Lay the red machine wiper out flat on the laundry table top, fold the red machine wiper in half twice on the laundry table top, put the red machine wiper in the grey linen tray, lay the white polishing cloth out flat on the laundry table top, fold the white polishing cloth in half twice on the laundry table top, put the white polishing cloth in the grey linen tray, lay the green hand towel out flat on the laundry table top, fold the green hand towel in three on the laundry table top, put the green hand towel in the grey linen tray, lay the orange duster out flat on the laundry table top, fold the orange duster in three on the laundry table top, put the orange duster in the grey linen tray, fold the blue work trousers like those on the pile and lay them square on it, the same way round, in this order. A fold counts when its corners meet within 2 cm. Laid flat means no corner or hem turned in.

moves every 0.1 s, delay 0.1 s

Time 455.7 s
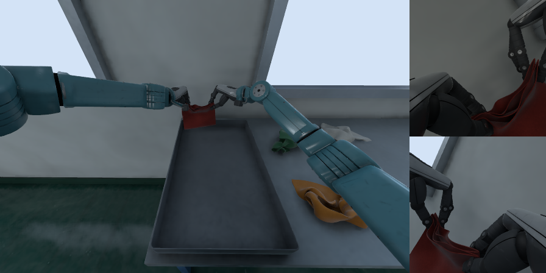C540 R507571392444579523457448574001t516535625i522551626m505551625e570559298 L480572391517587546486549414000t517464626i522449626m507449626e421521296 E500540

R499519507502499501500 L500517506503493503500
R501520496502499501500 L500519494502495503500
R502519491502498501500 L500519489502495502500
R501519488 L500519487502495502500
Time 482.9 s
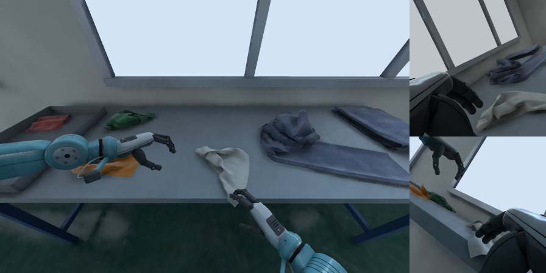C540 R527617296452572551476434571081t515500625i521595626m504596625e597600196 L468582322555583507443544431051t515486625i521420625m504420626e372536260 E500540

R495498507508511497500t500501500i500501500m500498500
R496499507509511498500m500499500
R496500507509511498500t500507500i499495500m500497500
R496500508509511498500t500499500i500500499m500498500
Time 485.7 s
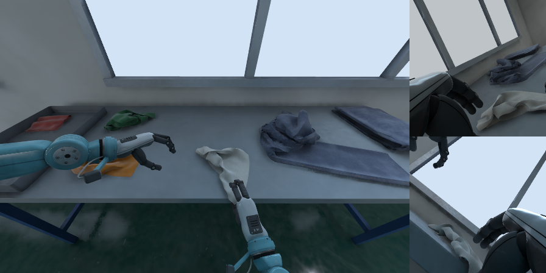C540 R525611306484556581494417556055t515512625i521582625m504583625e573608193 L468583322555583507443544431051t515486625i521420625m504420626e373536260 E500540

R500490498t500504500i500495500m500496500
R500492498t500503500i500495500m500495500
R500494498t499502501i500496501m500493501
R500498498m500489500
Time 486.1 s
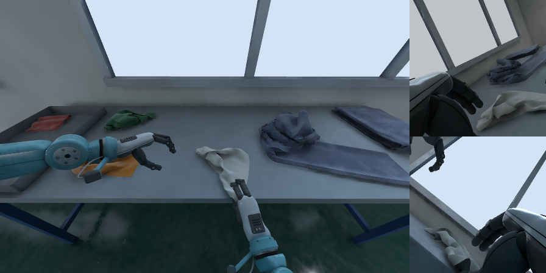C540 R525608306484556581494417556043t516519624i521575625m504578625e574607193 L468583322555583507443544431051t515486625i521420625m504420626e373536260 E500540

R500502498t500506500i500493500m500488500
R501503498i500493500m500495500
R500503498t500508500i500491500m500495500
R500504498t500511500m500495500
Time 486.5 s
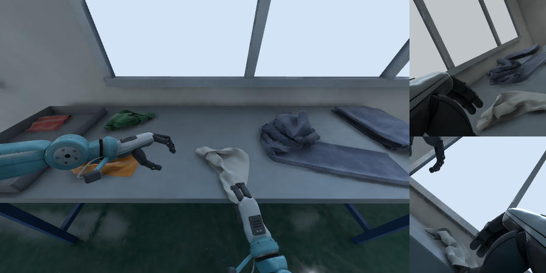C540 R525609305484556581494417556027t515525625i521567626m504567625e574607192 L468583322555583507443544431051t515486625i521420625m504420626e373536260 E500540

R500505498t500505500i500493500m500495500
R501504497t500505500i500493500m500495500
R501503498t500505500i500493500m500495500
Ri500493500m500495500
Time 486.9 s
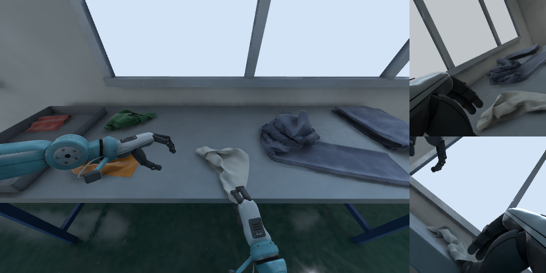C540 R525610304484556581494417556009t515534625i521557626m504559625e573606190 L468583322555583507443544431051t515486625i521420625m504420626e373536260 E500540

Rt500506500i500493500m500495500
R500500500t500506500i500492499m500495500
R500498501t500506500i500493498m500495500
R501492505497496501500t500507499m500495499
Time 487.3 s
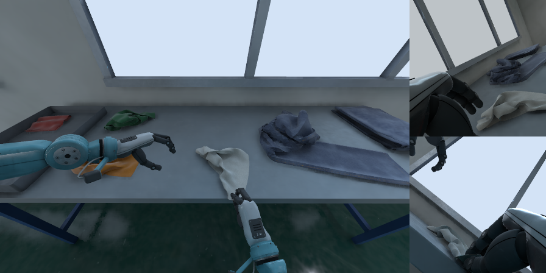C540 R525610304484556581494417556000t515538626i522552626m504553626e573606190 L468583322555583507443544431051t515486625i521420625m504420626e373536260 E500540

R501484510495491502500t500504499i500497499m500494500
R501481512494488503500t500503499m500495500
R501479515493486503500t501512496i499492497m500499499
R500477517491485503500t502524491i498485494m500496496
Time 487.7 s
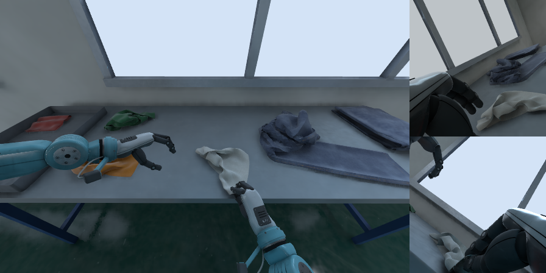C540 R525603309470561573488421561000t515538626i522550626m504549626e592607207 L468583322555583507443544431051t515486625i521420625m504420626e372536260 E500540

R500475517491484503500t504533485i497479490m501493495
R500478515492486503500t504533485m501491495
R500487508495492502500
hold
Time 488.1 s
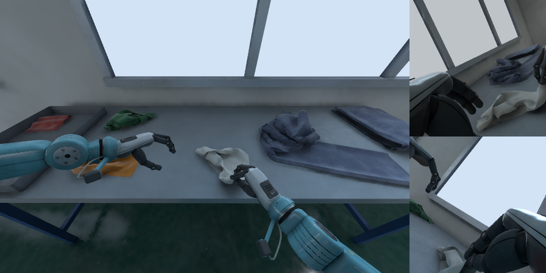C540 R524595314456567560479427565000t514542625i522548625m505550625e608599227 L468583322555583507443544431051t515486625i521420625m504420626e372536260 E500540

R500499500499499500500
hold
R500500500500500500500
hold
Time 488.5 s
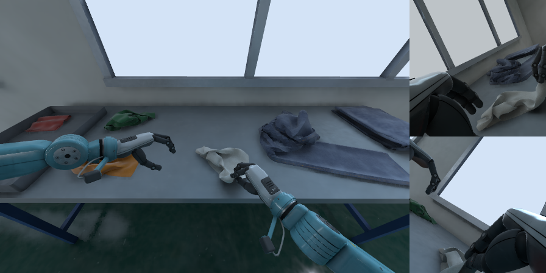C540 R524595314455568559478428566000t514543625i521548625m505550625e610597230 L468583322555583507443544431051t515486625i521420625m504420626e373536260 E500540

Li500501500m500501500
R498488507497498501500 L497499501496498498500
R496470516494494501500 L492496503492495496500t500499500m500502500
R495458522492491501500 L489495505489494494500i500501500m500501500
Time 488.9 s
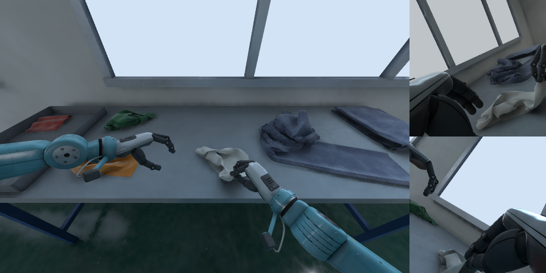C540 R524591316453569556477430567000t514543625i521548625m505550625e610596233 L467582323556582505445542428051t515486625i521421625m504420626e372536260 E500540

R496456522491491502500 L489495505488493493500i500501500m500501500
R496457522490491502500 L489495505488493493500t500497500i500502500m500501500
R495456523490491502500 L489494505489493494500t500499500i500501500
R494456520491493502500 L490495506490494493500t500499500
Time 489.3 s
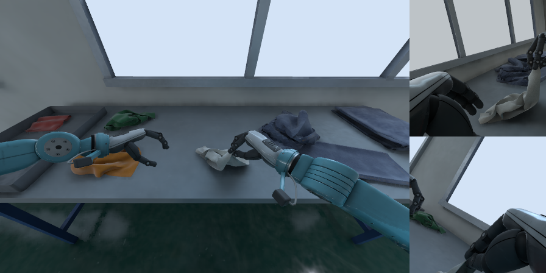C540 R521573325446574540469439573000t514543624i521548625m505550625e616582255 L462580324564577498456534417048t515484625i521422625m504422626e371538257 E500540

R494457514493497501500 L492494507491494491500
R493458509494499501500 L493494506491495491500
R493458507494499501500 L493493506491495491500
R493458508493499501500 L493493506491495491500
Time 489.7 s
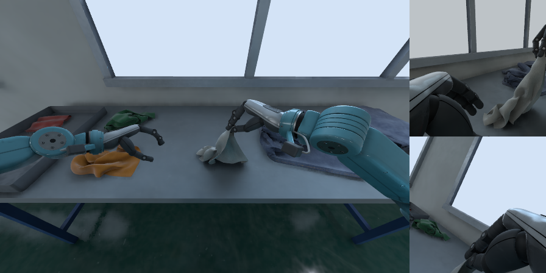C540 R519555330443577529467446577000t514543624i521548625m505550625e613570270 L459577327573568493467526409047t515484625i521422625m504422626e370540255 E500540

R493458509493499501500 L493494507492495490500
R493458509493500501500 L493494507492495490500
R493458509494500501500 L493494507491495491500
R493458506494500501500e484467520 L495494505492495491500
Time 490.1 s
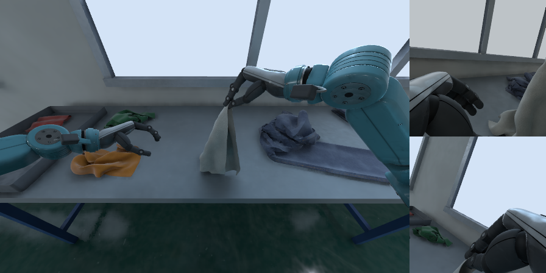C540 R515536334442579520466455583000t514543624i521549625m505550625e605556285 L456573330583555491478517404047t515484625i521422625m504422626e370542253 E500540

R493458504493501501500 L498495503493494490500
R494457503493502502500 L499494503494494489500
R493457503493502503500i497480490 L499494503494494489500e499510496
R494458503493501502500 L499494504494494490500e499511496
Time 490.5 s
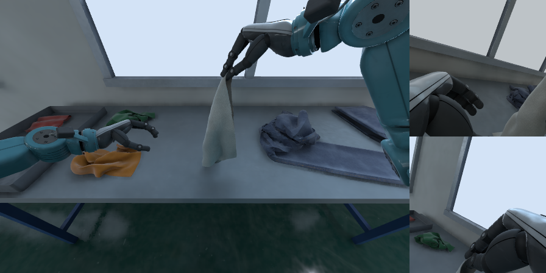C540 R513520335441579513468462587000t514543624i521549625m505550625e599545290 L456571331590542493487511401047t515484625i521422625m504422626e369544252 E500540

R494460503493501502500 L499494503494494490500e499510496
R496471501495501502500 L500495502496496493500
R499487500498501501500 L500498501498498497500
hold
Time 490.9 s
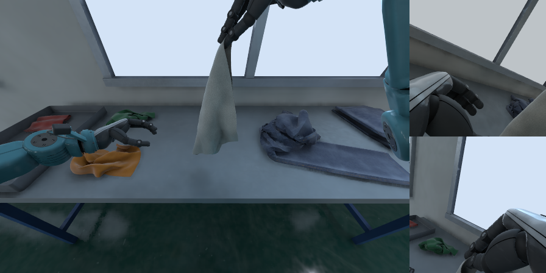C540 R511505335439579507470469590000t514543624i522549625m505550625e591532294 L456567332595531497495505400047t515484625i521422625m504422626e369547251 E500540

hold
hold
hold
hold
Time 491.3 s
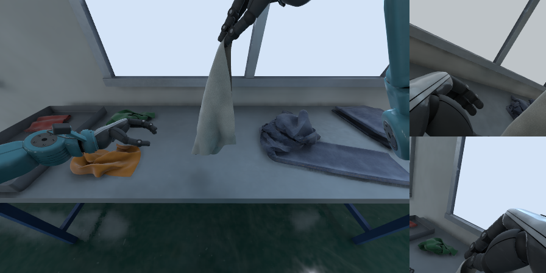C540 R511505335439579507470469590000t514543624i522549625m505550625e592532294 L456568332595531497495505400047t515484625i521422625m504422626e369547251 E500540

hold
hold
hold
R500500500499500500500
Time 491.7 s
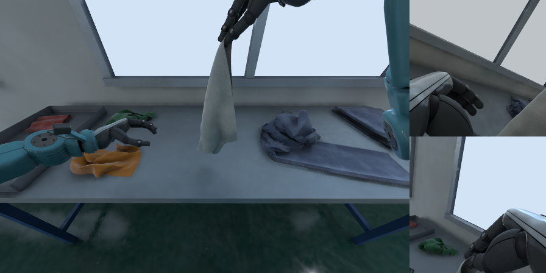C540 R511505335439579507470469590000t514543624i522549625m505550625e592532294 L456568332595531497495505400047t515484625i521422625m504422626e369547251 E500540

hold
hold
hold
hold
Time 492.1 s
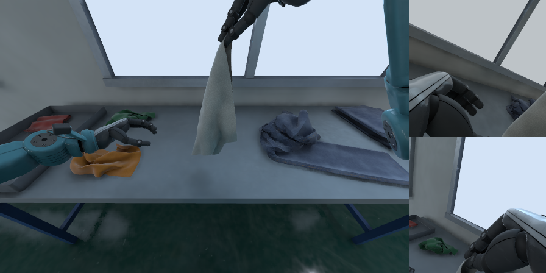C540 R511505335439579506470469590000t514543624i522549625m505550625e591532294 L456568332595531497495505400047t515484625i521422625m504422626e369547251 E500540

hold
hold
hold
hold
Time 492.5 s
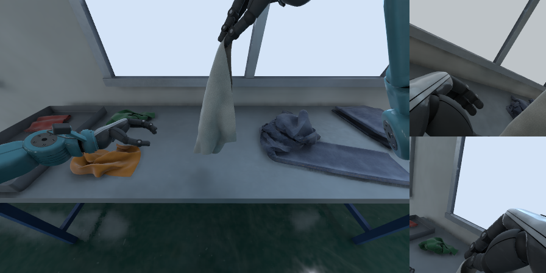C540 R511505335439579507470469590000t514543624i522549625m505550625e591532294 L456568332595531497495505400047t515484625i521422625m504422626e369547251 E500540

hold
hold
hold
hold
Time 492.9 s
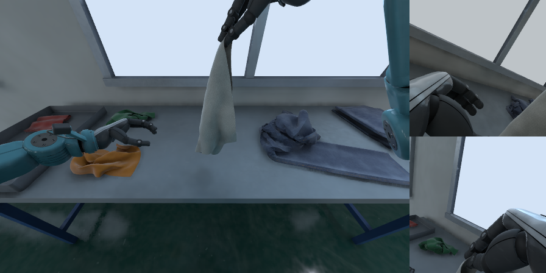C540 R511505335439579507470469590000t514543624i522549625m505550625e591532294 L456568332595531497495505400047t515484625i521422625m504422626e369547251 E500540

hold
hold
hold
hold
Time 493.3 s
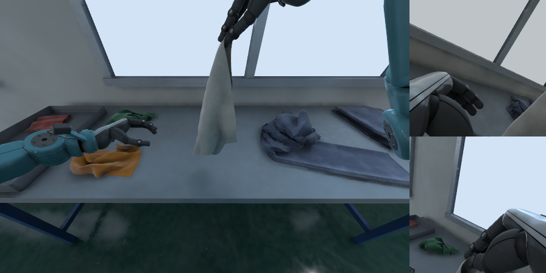C540 R511505335439579507470469590000t514543624i522549625m505550625e591532294 L456568332595531497495505400047t515484625i521422625m504422626e369547251 E500540

hold
hold
hold
hold
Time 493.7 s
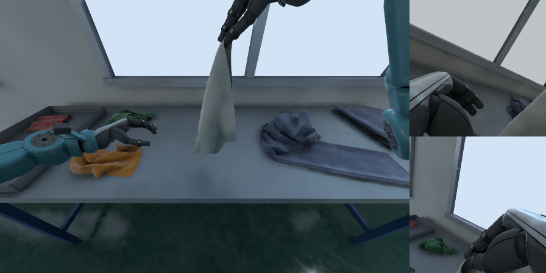C540 R511505335439579507470469590000t514543624i522549625m505550625e591532294 L456568332595531497495505400047t515484625i521422625m504422626e369547251 E500540

hold
hold
hold
hold
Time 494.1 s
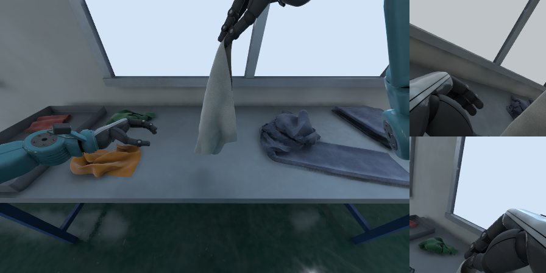C540 R511505335439579507470469590000t514543624i522549625m505550625e591532294 L456568332595531497495505400047t515484625i521422625m504422626e369547251 E500540

hold
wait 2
Le501507498
Le501512497
Le501513498
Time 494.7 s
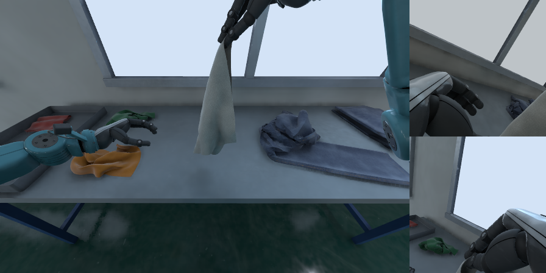C540 R511506335439579507470469590000t514543624i522549625m505550625e591532294 L456568333595531497495505400047t515484625i521422625m504422626e369549251 E500540

Le501513498
Le502513498
Le502514498
Le502515498
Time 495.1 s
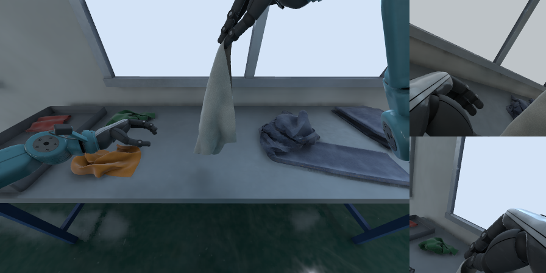C540 R511506335439579507470469590000t514543624i522549625m505550625e591532294 L456568333595531497495505400047t515484625i521422625m504422626e369554250 E500540

L501500500e503517498
Le504518498
Le506520498
R500500502500502500500 L501501501500499499500e506520498
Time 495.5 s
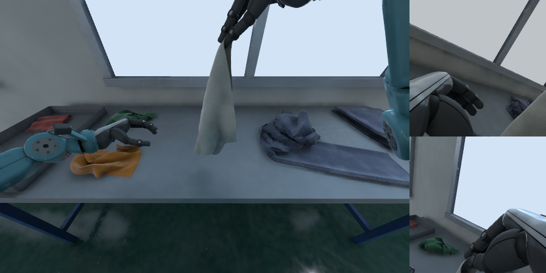C540 R511506335439579506470469590000t514543624i522549625m505550625e591532294 L456568332595531497495505400047t515484625i521422625m504422626e371563249 E500540

R501500509500507499500 L505503504500492499500e503509498
R502500514499512498500 L510504504499487498500e499496500
R502500514499512499500 L512501503500487497500e498492502
R502501513500511499500 L512501501500490497500e501502503
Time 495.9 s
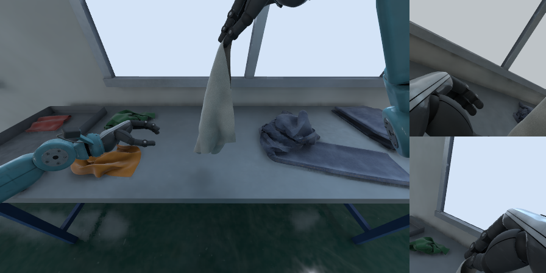C540 R511506339441580513480470593000t514543624i522549625m505550625e591530294 L459569334595529508507504400047t515484625i521422625m504422626e372565248 E500540

R502500513500511499500 L511501502500490498500e508519502
R501499514499512498500 L512502504499487497500e517538501
R501499516499514498500 L512502506500485497500e526548501
R501500517499515498500 L512503506500484497500e532550502
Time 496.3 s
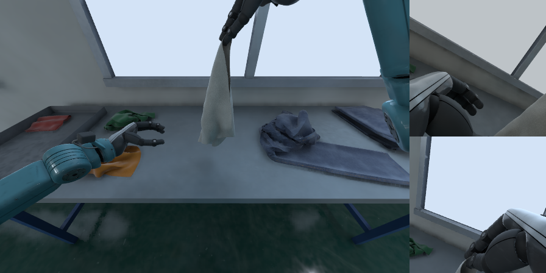C540 R512506345446581521495472596000t514543625i522549625m505550625e588527294 L464569336594526524524503403047t515484625i521422625m504422626e375572249 E500540

R501500518499515498500 L512503506500483497500e536547503
R501499518500515498500 L513502506499483496500e540543504
R501498517500515498500 L515502504500484497500e544540504
R500498515499516498500 L521504499501483498500e552540502
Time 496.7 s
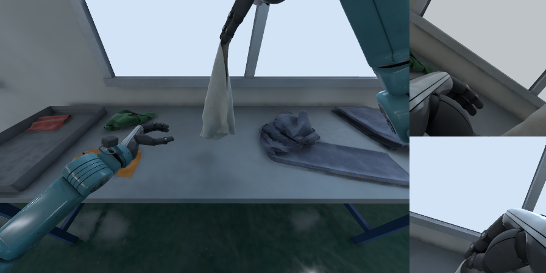C540 R513506355455583533518473595000t514543625i522549625m505550625e582521295 L470571339585521547548501413047t515484625i521422625m504422626e394595251 E500540

R499499514498517498500 L526504494502482498500e561540499
R498499514499517499500 L528503493503482498500e566535496
R499499514499516499500 L529502493503482498500e566527494
R499499514499516499500 L530503493503482498500e560518496
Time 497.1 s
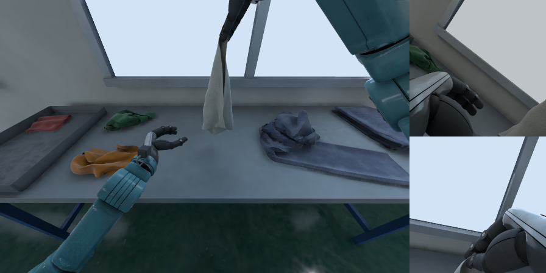C540 R513505360464585539537474589000t514543625i522549625m505549625e575517296 L479572338573517566567501426047t515484625i521422625m504422626e413607250 E500540

R498500514498516499500 L530503492503482498500e552510500
R498500514498516498500 L529503492503482498500e547504504
R498499514498517498500 L529502493503481498500e544499508
R499498513499517499500 L530502493503482498500e542494511
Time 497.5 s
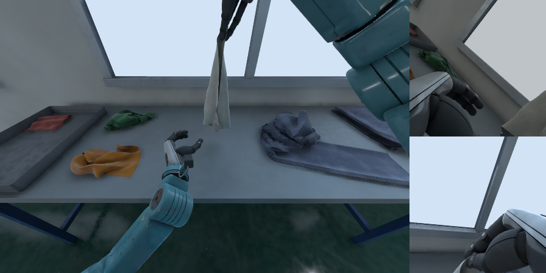C540 R513505366476587544556476579000t515543625i522549625m505549625e565512295 L490573335553512584584501446047t515484625i521422625m504422626e436612249 E500540

R499499512499515499500 L527501494503484498500e537492512
R499500507500509499500 L516501496501490499500e523494508
L506500499
R500500500 L501500500500500500500
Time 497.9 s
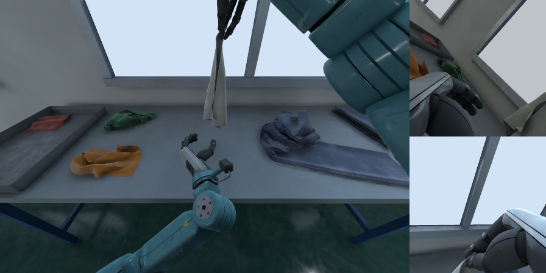C540 R513505370484587546569476569000t515543625i522549625m505548624e553508293 L499573333537509593593500463047t515484625i521422625m504422626e451610253 E500540

hold
hold
hold
hold
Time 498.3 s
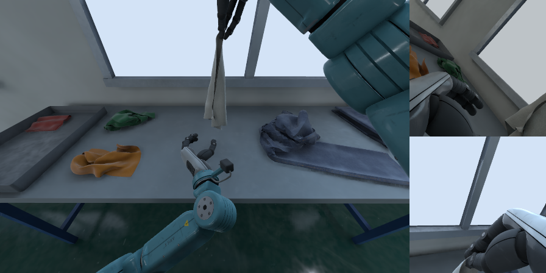C540 R513505370484587546568476569000t515543625i522549625m505548624e553508293 L499573334537509593593500463047t515484625i521422625m504422626e451610254 E500540

hold
hold
hold
hold
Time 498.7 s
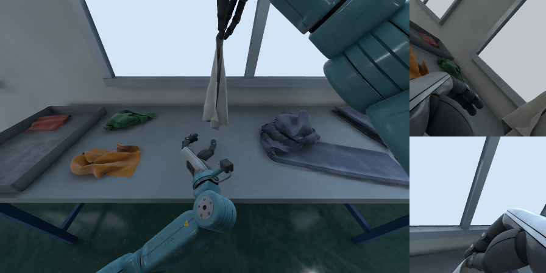C540 R513505370484587546568476569000t515543625i522549625m505548624e553508293 L499573334537509593593500463047t515484625i521422625m504422626e451610254 E500540

hold
hold
hold
hold
